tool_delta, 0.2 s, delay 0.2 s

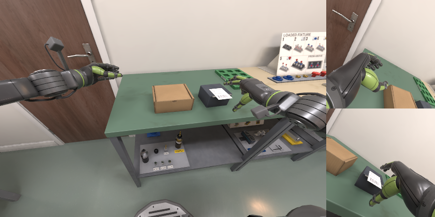R 288 263 380, -12 79 61, -15 -62 77, 96, tips 15 -13 123, 24 105 125, 6 106 125, -10 40 66, -21 38 60. L -198 191 458, 84 29 46, 48 0 -88, 51, tips 15 -14 124, 21 -80 125, 4 -80 125, -12 -80 121, -27 -82 109. Base. Head -8 41. Camera 1233, 0 66 75, 100 0 0

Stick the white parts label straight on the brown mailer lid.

R498491509487500501477t500515501i500484501m500484501r499500500l500501500 L500500500500500500499t500500500i500500500m500500500r500500500l500501500
